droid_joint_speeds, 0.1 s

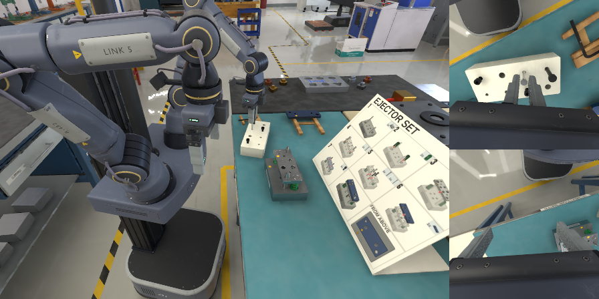R joints -18 -10 -1 103 -19 93 17, 302 -242 281, 0 0 -100, 0 100 0, 110. L joints 20 10 30 122 -29 57 11, 346 213 94, 0 0 -100, 28 96 0, 15. Torso joints 480. Base. Camera 433 -616 589, -19 76 -62, 97 22 -2

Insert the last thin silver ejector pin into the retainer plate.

[0.00, 0.00, 0.00, 0.00, 0.00, 0.00, 0.00, 0.00, 0.00, 0.00, 0.00, 0.00, 0.00, 0.00, 0.00, 1.00, 0.000, 0.000, 0.000, 0.00]
